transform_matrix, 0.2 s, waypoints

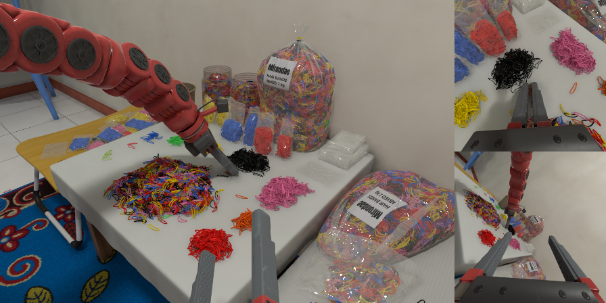R 507 -191 181, 77 63 7, 37 -53 76, 80. L 801 76 15, 49 -31 -81, -53 -85 0, 7. Camera 326 -356 440, 63 59 -51, 68 -73 -1
right matrix: -0.516 0.369 0.773 0.507 0.565 -0.532 0.631 -0.191 0.644 0.762 0.067 0.181; gripper: 0.080
left matrix: 0.692 -0.527 0.493 0.801 -0.429 -0.850 -0.306 0.076 0.580 0.000 -0.814 0.015; gripper: 0.007

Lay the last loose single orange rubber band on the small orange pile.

right matrix: -0.516 0.369 0.773 0.507 0.565 -0.532 0.631 -0.191 0.644 0.762 0.066 0.180
left matrix: 0.694 -0.526 0.492 0.802 -0.429 -0.851 -0.303 0.077 0.578 -0.001 -0.816 0.013; gripper: 0.009
